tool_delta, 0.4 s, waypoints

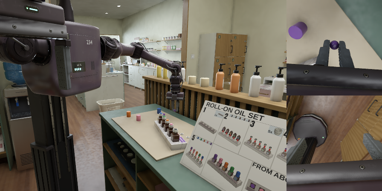R -166 51 268, 0 100 0, -43 0 -90, 110. L 214 385 1213, 0 100 0, 95 0 -32, 17. Base. Camera 478, 0 23 97, 100 1 0

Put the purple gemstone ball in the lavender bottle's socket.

R501501500500500500500 L409517462500500500494 B500500500
